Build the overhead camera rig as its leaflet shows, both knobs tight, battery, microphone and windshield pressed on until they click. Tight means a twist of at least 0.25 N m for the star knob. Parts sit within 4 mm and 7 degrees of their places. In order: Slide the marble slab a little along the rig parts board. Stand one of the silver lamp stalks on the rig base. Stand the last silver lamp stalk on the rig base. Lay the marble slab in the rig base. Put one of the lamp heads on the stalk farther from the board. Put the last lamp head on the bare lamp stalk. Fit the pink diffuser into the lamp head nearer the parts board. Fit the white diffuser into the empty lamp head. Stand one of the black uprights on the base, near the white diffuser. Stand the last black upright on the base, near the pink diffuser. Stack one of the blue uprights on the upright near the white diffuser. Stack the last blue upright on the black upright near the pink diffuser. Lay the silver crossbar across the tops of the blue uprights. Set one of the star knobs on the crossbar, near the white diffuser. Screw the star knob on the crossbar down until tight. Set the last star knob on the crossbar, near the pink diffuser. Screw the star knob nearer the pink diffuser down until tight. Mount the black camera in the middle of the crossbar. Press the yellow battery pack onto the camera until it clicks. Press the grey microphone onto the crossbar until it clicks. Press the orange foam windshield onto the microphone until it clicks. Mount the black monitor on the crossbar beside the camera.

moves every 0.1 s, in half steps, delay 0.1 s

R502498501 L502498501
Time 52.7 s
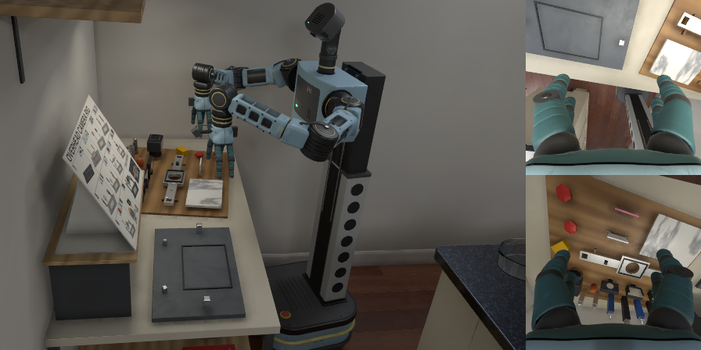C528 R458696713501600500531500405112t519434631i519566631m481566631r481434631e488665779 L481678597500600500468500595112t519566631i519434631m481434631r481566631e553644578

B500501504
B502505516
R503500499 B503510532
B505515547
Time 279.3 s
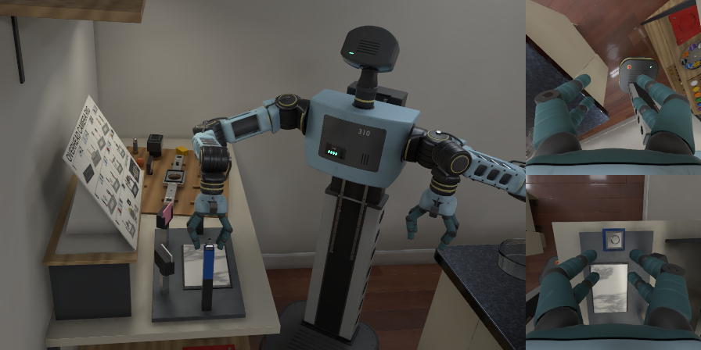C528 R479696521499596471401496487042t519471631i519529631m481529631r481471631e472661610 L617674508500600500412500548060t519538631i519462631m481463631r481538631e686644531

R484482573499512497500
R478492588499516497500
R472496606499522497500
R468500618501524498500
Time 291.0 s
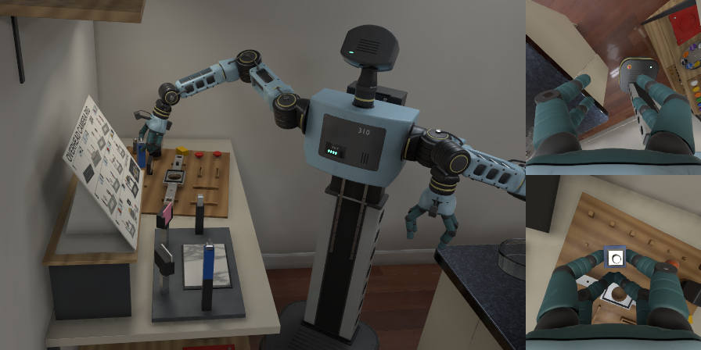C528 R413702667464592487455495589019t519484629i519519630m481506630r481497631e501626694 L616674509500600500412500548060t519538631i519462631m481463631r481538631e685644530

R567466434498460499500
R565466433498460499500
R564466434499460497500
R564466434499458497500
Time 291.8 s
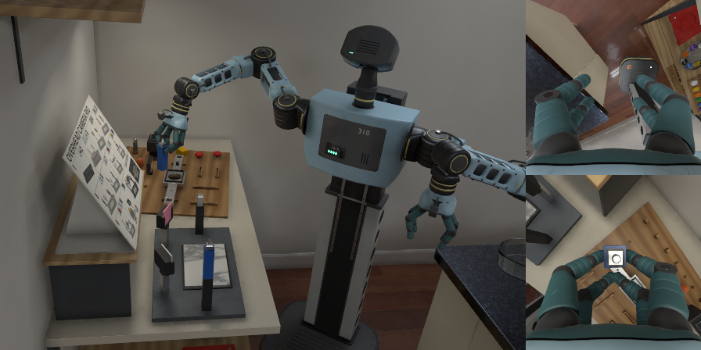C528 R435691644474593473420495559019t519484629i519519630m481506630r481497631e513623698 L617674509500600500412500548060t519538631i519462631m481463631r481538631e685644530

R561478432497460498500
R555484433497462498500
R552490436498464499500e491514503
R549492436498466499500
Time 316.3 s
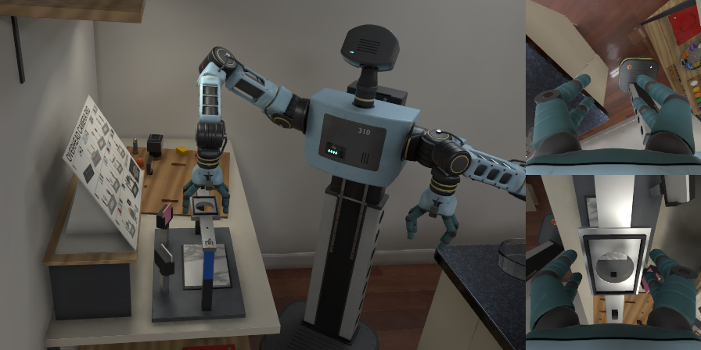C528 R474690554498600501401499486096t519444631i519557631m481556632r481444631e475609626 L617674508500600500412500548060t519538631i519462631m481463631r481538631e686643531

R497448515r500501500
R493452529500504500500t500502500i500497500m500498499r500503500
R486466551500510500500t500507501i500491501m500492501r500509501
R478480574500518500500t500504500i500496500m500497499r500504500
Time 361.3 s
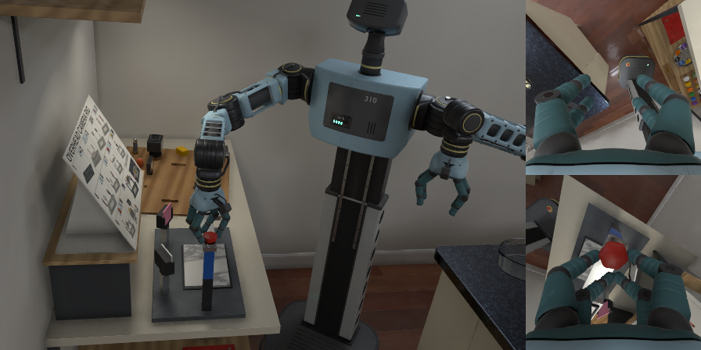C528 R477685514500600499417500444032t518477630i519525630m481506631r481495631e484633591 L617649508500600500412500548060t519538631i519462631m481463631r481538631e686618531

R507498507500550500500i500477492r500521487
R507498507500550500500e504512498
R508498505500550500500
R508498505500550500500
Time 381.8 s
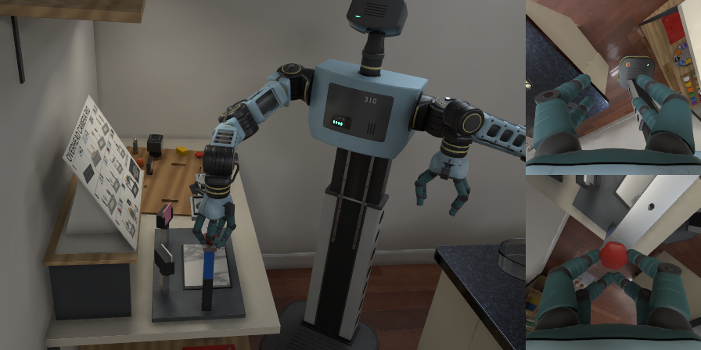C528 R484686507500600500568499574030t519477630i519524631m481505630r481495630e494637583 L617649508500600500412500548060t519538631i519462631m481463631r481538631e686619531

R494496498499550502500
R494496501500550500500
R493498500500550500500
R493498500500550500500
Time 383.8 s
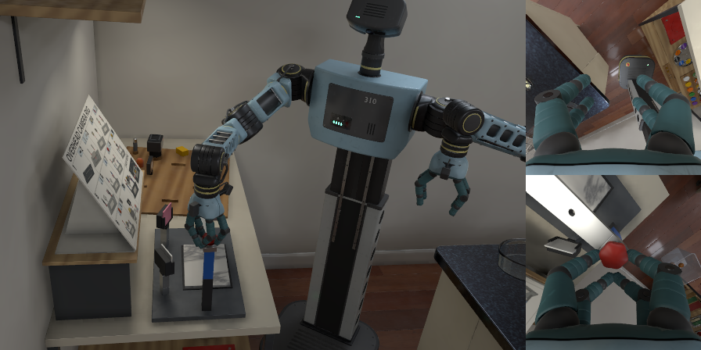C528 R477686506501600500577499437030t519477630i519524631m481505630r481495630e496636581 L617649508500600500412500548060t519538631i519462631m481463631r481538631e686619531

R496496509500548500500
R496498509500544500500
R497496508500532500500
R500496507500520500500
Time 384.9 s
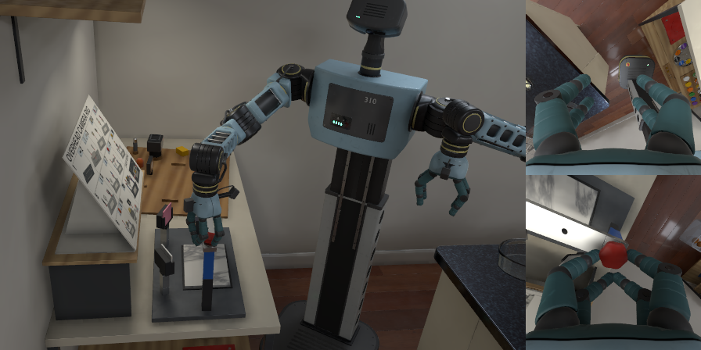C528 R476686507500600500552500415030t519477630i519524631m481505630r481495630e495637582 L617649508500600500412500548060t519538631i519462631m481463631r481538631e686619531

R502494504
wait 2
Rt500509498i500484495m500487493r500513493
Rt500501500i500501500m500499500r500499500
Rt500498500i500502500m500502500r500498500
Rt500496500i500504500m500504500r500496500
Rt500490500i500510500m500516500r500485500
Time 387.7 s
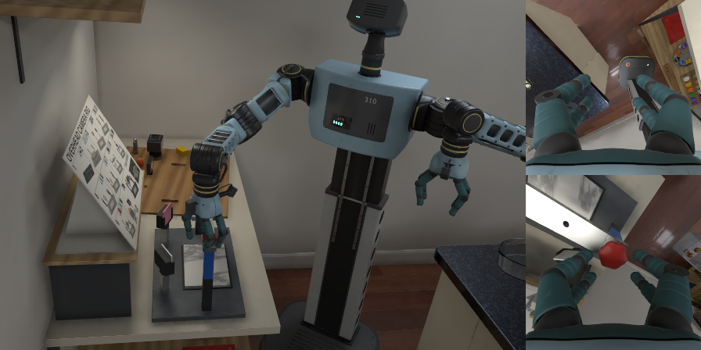C528 R477686507500600500568500427053t519465631i519534631m481534631r481466631e496637581 L617649508500600500412500548060t519538631i519462631m481463631r481538631e686619531

R514498497498396499500
R516500498500388500500
R516500501500384500500
R517498504500382500500
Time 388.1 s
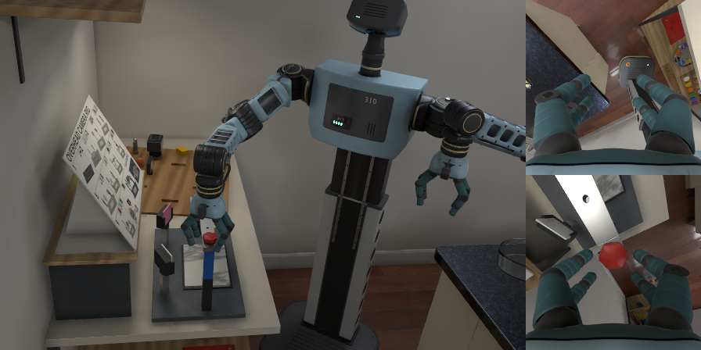C528 R479686506501600500595499470053t519465631i519534631m481534631r481466631e496635581 L617649508500600500412500548060t519538631i519462631m481463631r481538631e686619531

R516498508498382499500
R515498510498382499500
R516500513498384499500
R515500514499384502500e492512512
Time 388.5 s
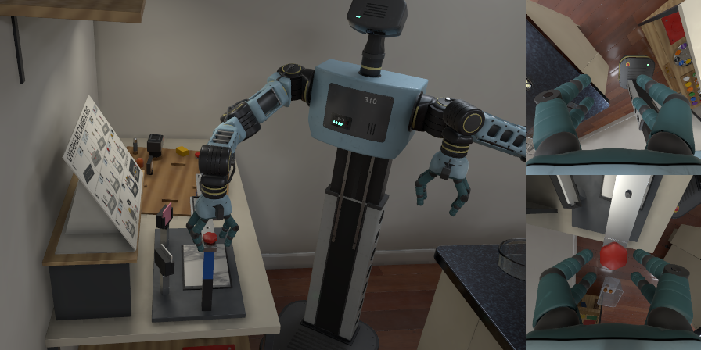C528 R482686506501600500589499546053t519465631i519534631m481534631r481466631e495636582 L617649508500600500412500548060t519538631i519462631m481463631r481538631e686619531

R512500518500384500500
R510500518500382500500
R506498520500382500500
R505498522500382500500
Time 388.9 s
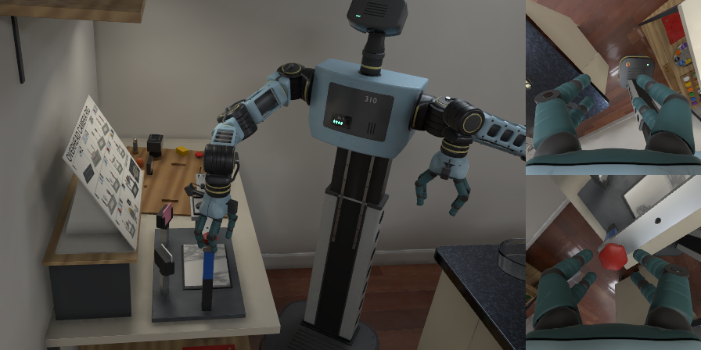C528 R484686509500600500540500592053t519465631i519534631m481534631r481466631e493637584 L617649508500600500412500548060t519538631i519462631m481463631r481538631e686618531

R502500523500384500500
R500500522498384499500
R496500521498382499500
R492498519500382500500
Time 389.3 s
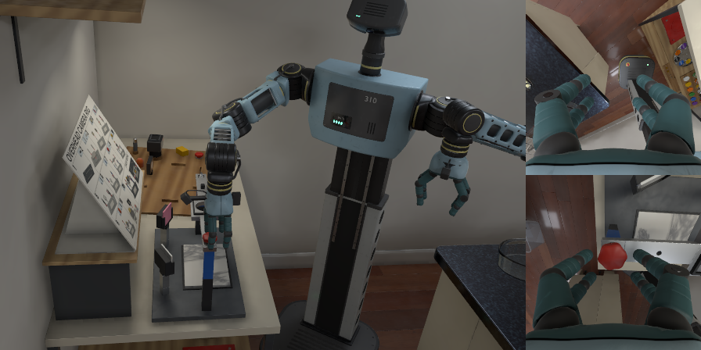C528 R484686512500600500472500596053t519465631i519534631m481534631r481466631e489638588 L617649508500600500412500548060t519538631i519462631m481463631r481538631e686618531

R489500517500382500500
R487500516500384500500e491498506
R484500513500384500500
R483498511500384500500
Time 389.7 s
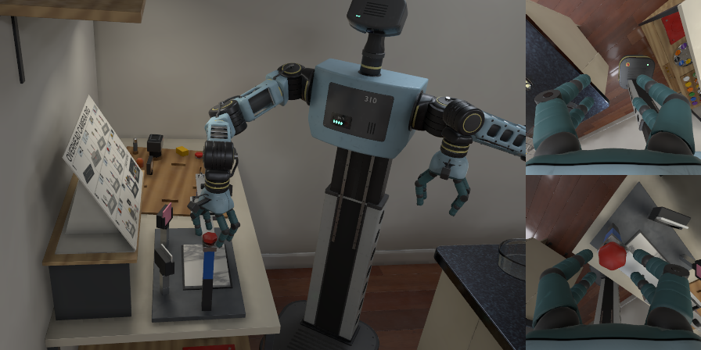C528 R482686514500600500417500556053t519465631i519534631m481534631r481466631e486637590 L617649508500600500412500548060t519538631i519462631m481463631r481538631e686618531

R483498508500382500500
R482498505500382500500
R483498503500382500500
R481498500498384499500
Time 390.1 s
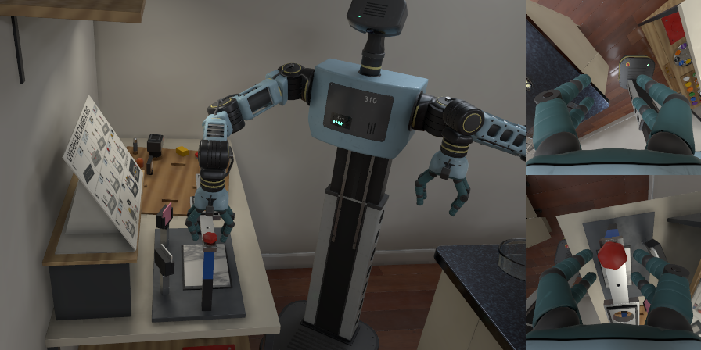C528 R479686515500600500400500491053t519465631i519534631m481534631r481466631e484636591 L617649508500600500412500548060t519538631i519462631m481463631r481538631e686618531

R483498496498384499500
R484500495500392500500
R487500494500404500500
R492498495500424500500
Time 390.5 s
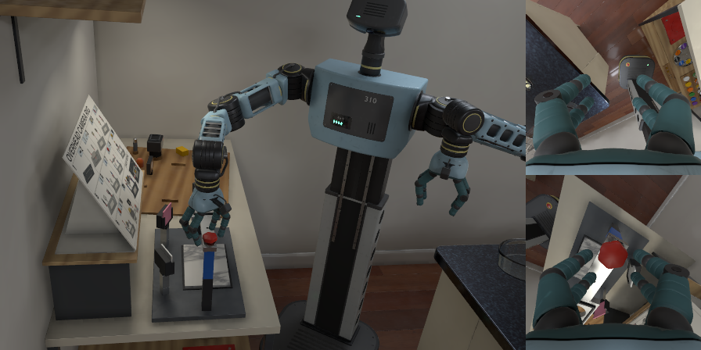C528 R476686513501600500427500432053t519465631i519534631m481534631r481466631e485634590 L617649508500600500412500548060t519538631i519462631m481463631r481538631e686618531

R495498497500444500500
R498498499499466502500
hold
hold
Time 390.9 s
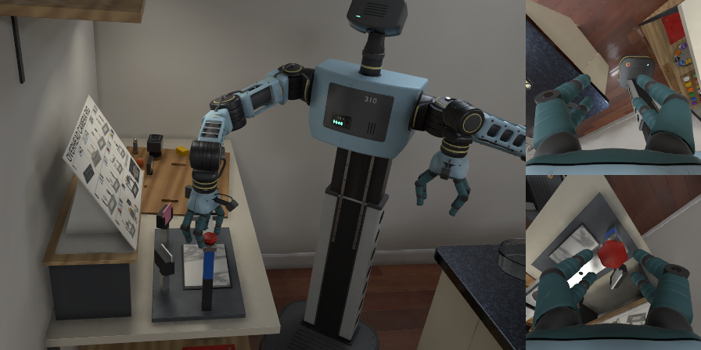C528 R476686512501600500452500412053t519465631i519534631m481534631r481466631e486632589 L617649508500600500412500548060t519538631i519462631m481463631r481538631e686618531

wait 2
Rt500503500i500496500m500496500r500504500
Rt500508499i500488498m500488498r500512498
R502498504t500505500i500495500m500495500r500505500
Rt500505500i500495500m500496500r500505500
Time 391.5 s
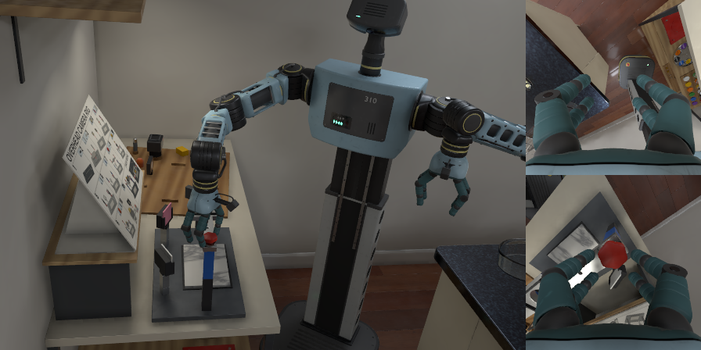C528 R476686512500600499453500412042t519470631i519528630m481528630r481472631e486632589 L617649508500600500412500548060t519538631i519462631m481463631r481538631e686618531

Rt500504501i500497501m500497501r500504501
Rt500505500
Rt500505500i500496500m500496500r500505500
Ri500501500m500495500r500506500
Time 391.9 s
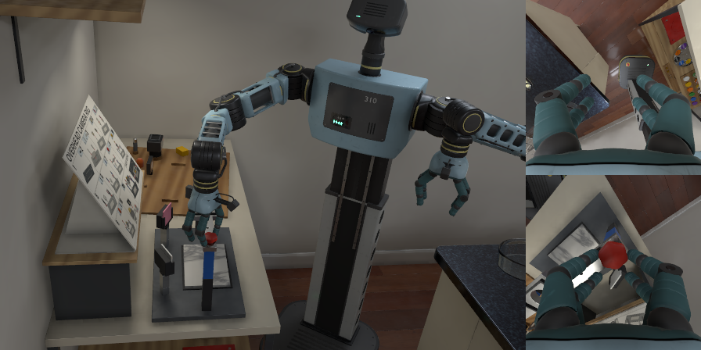C528 R476686512500600499453500412035t519475631i519526631m481525631r481476631e486632589 L617649508500600500412500548060t519538631i519462631m481463631r481538631e686618531

Rt499500500m500495500r500506500
Rr500506500
Rm500496500r500506500
Rm500495500r500506500
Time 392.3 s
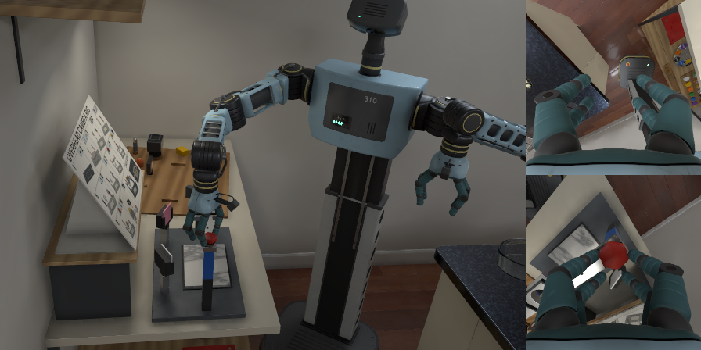C528 R476686512500600499453500412036t518475631i519527631m481520631r481483631e486632589 L617649508500600500412500548060t519538631i519462631m481463631r481538631e686618531

Rr500506500
Rm500495500r500506500
Rm500495500r500506500
Rr500506500
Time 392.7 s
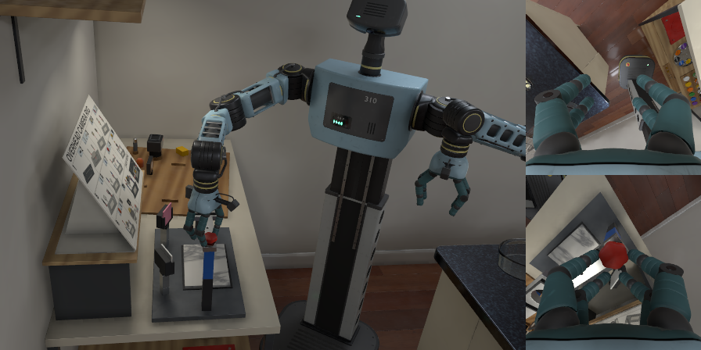C528 R476686512500600499453500412036t518475631i519527631m481515631r481489631e486632589 L617649508500600500412500548060t519538631i519462631m481463631r481538631e686618531

Rm500495500r500506500
Rm500495500
hold
Rm500495500
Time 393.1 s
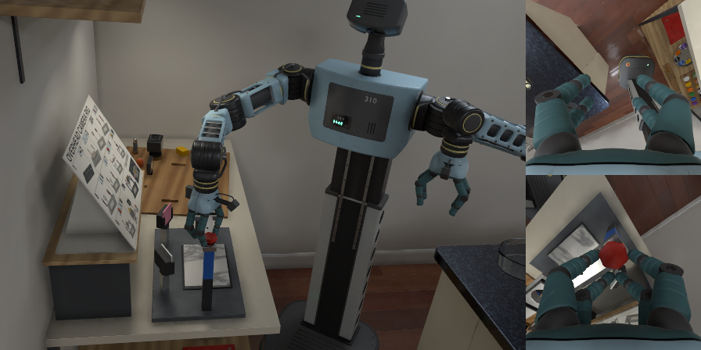C528 R476686512500600499453500412036t518475631i519527631m481510631r481495632e486632589 L617649508500600500412500548060t519538631i519462631m481463631r481538631e686618531

Rm500495500
Rt500505499i500494499m500495498r500507497
R499498504500506500500t500512496i500482495m500485492r500517491
R501498506500518500500t500519493i500472490m500476485r500527483
R502498508500532500500t500520493i500471488m500473483r500529481
R503498509500542500500i500471488
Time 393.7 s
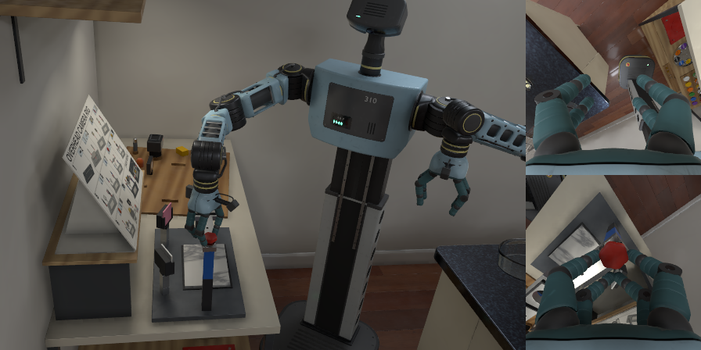C528 R476686512500600500451500413032t518477631i519525631m481507631r481496631e486632589 L617649508500600500412500548060t519538631i519462631m481463631r481538631e686618531

R505498508500548500500
R506498509498550499500
R506498509498550499500
R506498509498550499500e502512501
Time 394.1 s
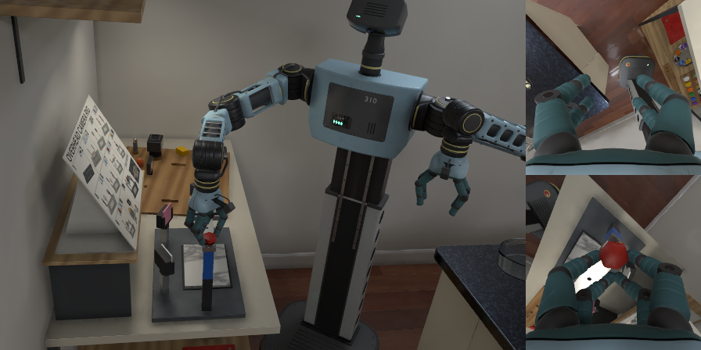C528 R476686513500600500429500429030t518478630i519524631m481507631r481497631e485633590 L617649508500600500412500548060t519538631i519462631m481463631r481538631e686618531

R506498509501550498500
R507498507501550498500
R509498508500550500500
R508498505500550500500
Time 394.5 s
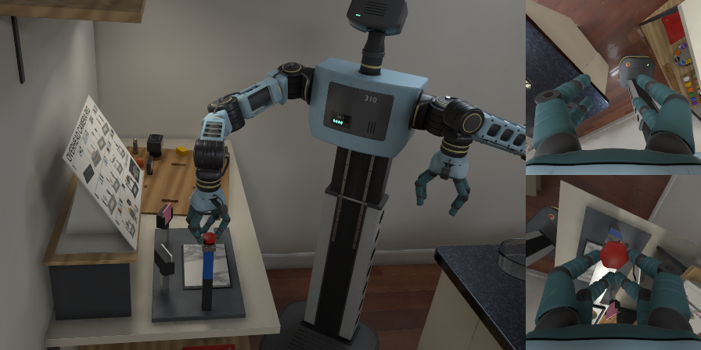C528 R477686514500600500412500453030t518478630i519524631m481507631r481497631e485635591 L617649508500600500412500548060t519538631i519462631m481463631r481538631e686618531

R508498505500550500500
R508498505500550500500
R508498505500550500500
R507498504500550500500
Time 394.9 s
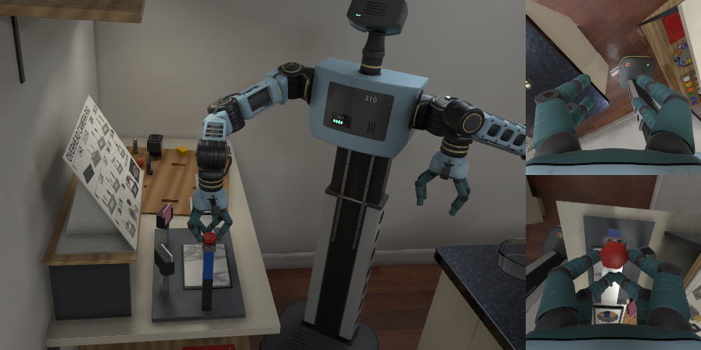C528 R479686515500600500402500481030t518478630i519524631m481507631r481497631e485635591 L617649508500600500412500548060t519538631i519462631m481463631r481538631e686618531

R507498504498550499500
R508498503498550499500
R508498503500550500500
R508498503500550500500
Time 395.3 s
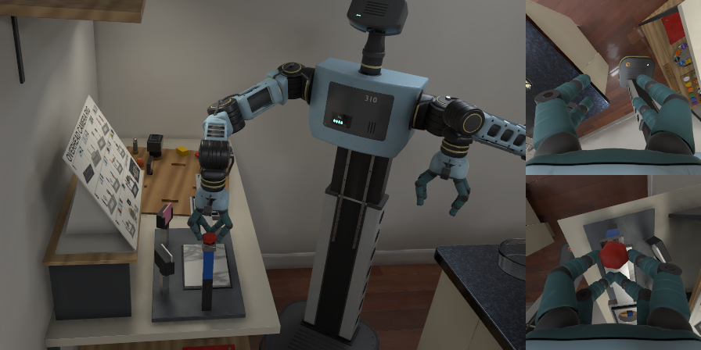C528 R480686515500600500400500506030t518478630i519524631m481507631r481497631e484636592 L617649508500600500412500548060t519538631i519462631m481463631r481538631e686618531

R509498501500550500500
R507498500500550500500
R507498500500550500500
R507498500500550500500
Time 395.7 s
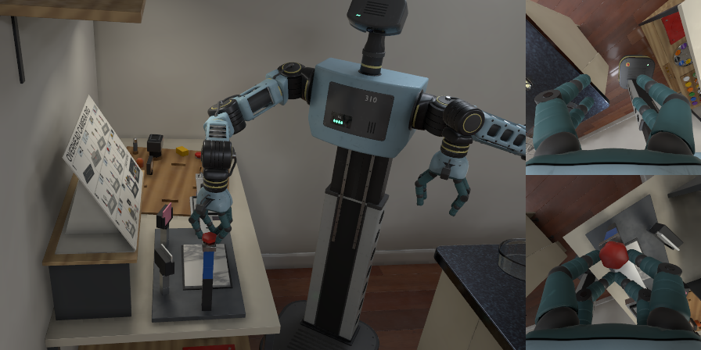C528 R482686514500600500408500538030t518478630i519524631m481507631r481497631e485637591 L617649508500600500412500548060t519538631i519462631m481463631r481538631e686618531

R507498500498550499500
R506498499498550499500
R504498498500550500500
R504498498500550500500
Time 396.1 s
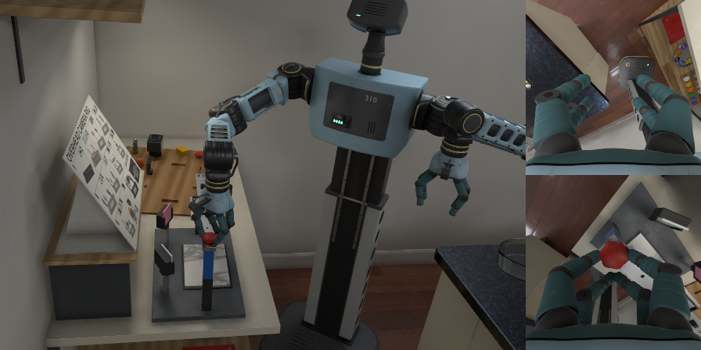C528 R483686514500600500423500564030t518478630i519524631m481507631r481497631e486637590 L617649508500600500412500548060t519538631i519462631m481463631r481538631e686618531

R505498496500550500500
R505498496500550500500
R504498498500550500500
R504496498500550500500
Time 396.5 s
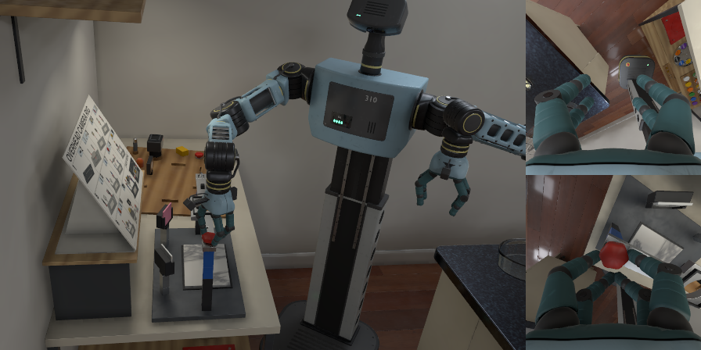C528 R484686513500600500445500583030t518478630i519524631m481507631r481497631e487637589 L617649508500600500412500548060t519538631i519462631m481463631r481538631e686618531

R504498498500550500500
R502498497500550500500
R502498497499550502500e512506489
R501498496499550502500
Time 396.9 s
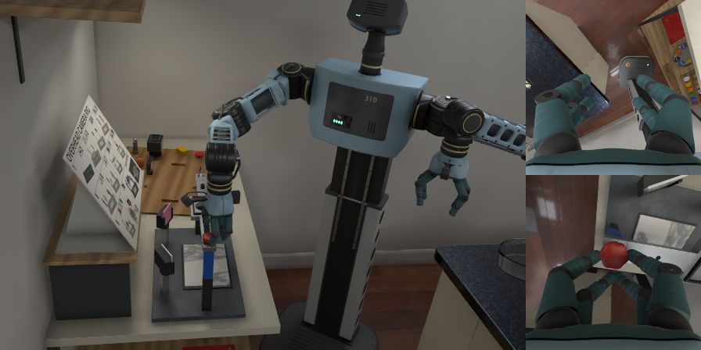C528 R484686512500600501468500595030t518478630i519524631m481507631r481497631e489637588 L617649508500600500412500548060t519538631i519462631m481463631r481538631e686618531

R501498496500550500500
R501496496500550500500
R499496497500550500500
R499498497499550502500
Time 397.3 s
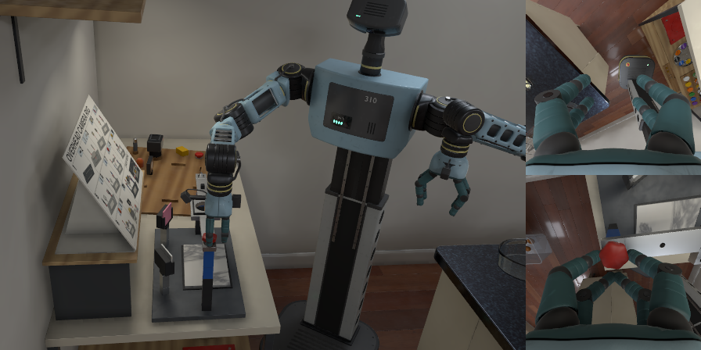C528 R485686510500600501500499600030t518478630i519524631m481507631r481497631e491638586 L617649508500600500412500548060t519538631i519462631m481463631r481538631e686618531

R498498496499550502500
R498498496500550500500t501518494i499470487
R498498496500550500500
R497498498500550500500
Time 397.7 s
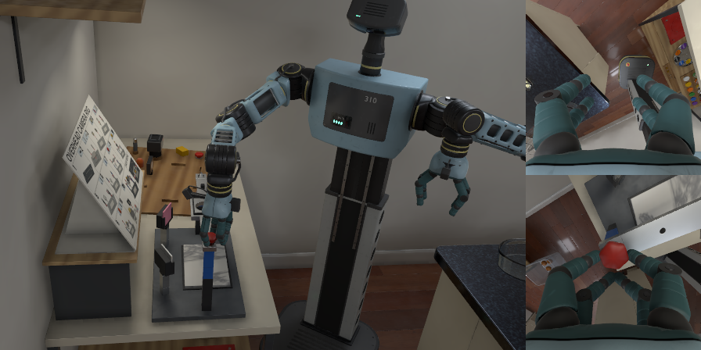C528 R484686509500600500530500596030t518478630i519524631m481507631r481497631e492638585 L617649508500600500412500548060t519538631i519462631m481463631r481538631e686618531

R497498498499550502500
R495496497499550502500
R495496497500550500500
R494496498500550500500
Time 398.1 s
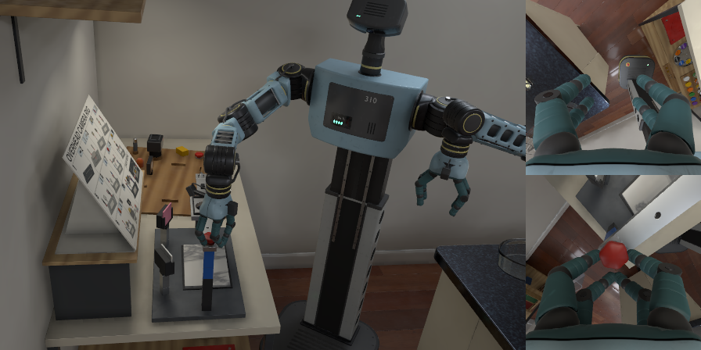C528 R484686507500600501556500583030t519478630i519524631m481507631r481497631e493637584 L617649508500600500412500548060t519538631i519462631m481463631r481538631e686618531

R496496499500550500500
R496498499500550500500
R496498499500550500500
R493498500499550502500
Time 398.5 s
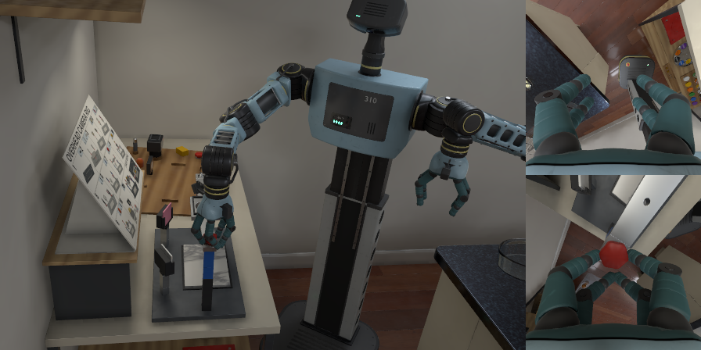C528 R483686507500600501575499566030t519478630i519524631m481507631r481497631e495636582 L617649508500600500412500548060t519538631i519462631m481463631r481538631e686618531

R492496502499550502500
R493496503500550500500
R493496503500550500500
R493498503500550500500
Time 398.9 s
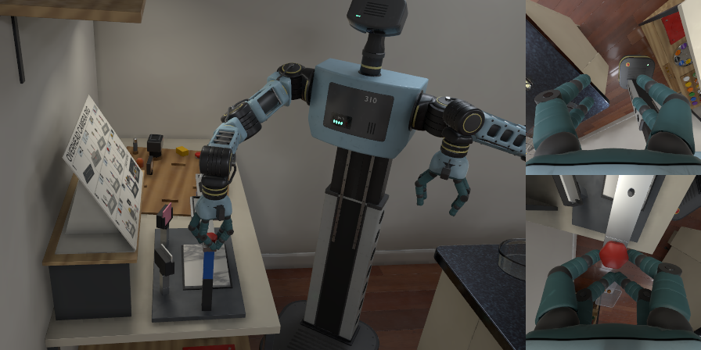C528 R482686506500600500593500537030t519478630i519524631m481507631r481497631e496635581 L617649508500600500412500548060t519538631i519462631m481463631r481538631e686618531

R492498505500550500500
R492498505500550500500
R492498505500550500500
R492496505500550500500
